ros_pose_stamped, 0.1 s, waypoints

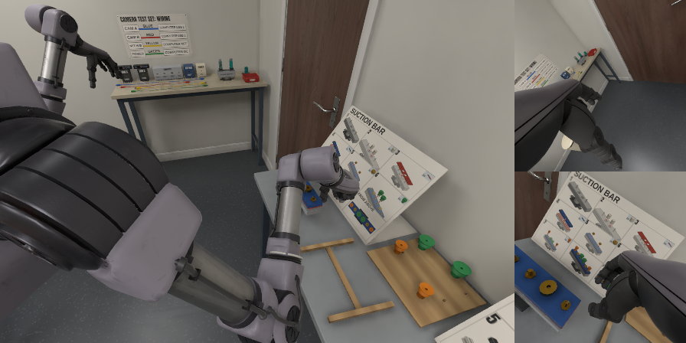R 510 -440 129, 14 7 -99, 73 -68 6, 36, tips 15 21 124, 23 72 125, 5 72 126, -11 40 66, -27 38 59. L 592 425 346, 0 0 -100, -100 0 0, 96, tips 15 12 123, 26 -105 124, 5 -106 125, -16 -106 122, -40 -102 103. Base. Camera -51 -409 623, 74 27 -62, 35 -94 1
right_pose: {position: {x: 0.5104, y: -0.4403, z: 0.1285}, orientation: {x: -0.912, y: -0.402, z: -0.080, w: 0.004}}
right_gripper: {position: 0.0360}
right_thumb: {thumb_x: 0.0146, thumb_y: 0.0213, thumb_z: 0.1242}
right_index: {index_x: 0.0228, index_y: 0.0722, index_z: 0.1252}
right_middle: {middle_x: 0.0050, middle_y: 0.0723, middle_z: 0.1256}
right_ring: {ring_x: -0.0113, ring_y: 0.0399, ring_z: 0.0659}
right_little: {little_x: -0.0271, little_y: 0.0378, little_z: 0.0593}
left_pose: {position: {x: 0.5924, y: 0.4253, z: 0.3460}, orientation: {x: 0.707, y: -0.707, z: 0.000, w: 0.000}}
left_gripper: {position: 0.0960}
left_thumb: {thumb_x: 0.0150, thumb_y: 0.0120, thumb_z: 0.1231}
left_index: {index_x: 0.0259, index_y: -0.1054, index_z: 0.1244}
left_middle: {middle_x: 0.0050, middle_y: -0.1062, middle_z: 0.1253}
left_ring: {ring_x: -0.0161, ring_y: -0.1063, ring_z: 0.1217}
left_little: {little_x: -0.0397, little_y: -0.1020, little_z: 0.1032}
base: {forward: 0.0000, left: 0.0000, turn_left: 0.000}

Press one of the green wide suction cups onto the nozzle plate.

right_pose: {position: {x: 0.5106, y: -0.4406, z: 0.1276}, orientation: {x: -0.911, y: -0.405, z: -0.076, w: 0.003}}
right_gripper: {position: 0.0370}
right_thumb: {thumb_x: 0.0146, thumb_y: 0.0203, thumb_z: 0.1251}
right_index: {index_x: 0.0227, index_y: 0.0742, index_z: 0.1261}
right_middle: {middle_x: 0.0050, middle_y: 0.0713, middle_z: 0.1246}
right_ring: {ring_x: -0.0116, ring_y: 0.0396, ring_z: 0.0644}
right_little: {little_x: -0.0274, little_y: 0.0378, little_z: 0.0586}
left_pose: {position: {x: 0.5925, y: 0.4252, z: 0.3460}, orientation: {x: 0.707, y: -0.707, z: 0.000, w: 0.000}}
base: {forward: -0.0001, left: -0.0001, turn_left: -0.001}
